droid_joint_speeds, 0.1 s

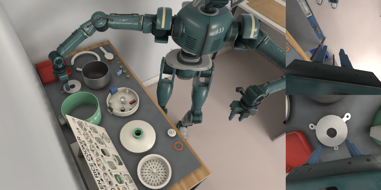R joints 81 93 -115 51 113 -64 8, 226 -753 63, 0 0 -100, 82 57 0, 76. L joints 74 51 -81 113 80 -91 62, 416 202 143, 0 0 -100, 0 100 0, 40. Torso joints 448. Base. Camera 1009 -274 1046, -61 -1 -79, -7 100 5

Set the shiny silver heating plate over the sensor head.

[0.00, 0.00, 0.00, 0.00, 0.00, 0.00, 0.00, 0.00, 0.00, 0.00, 0.00, 0.00, 0.00, 0.00, 0.00, 0.63, 0.000, 0.000, 0.000, 0.00]
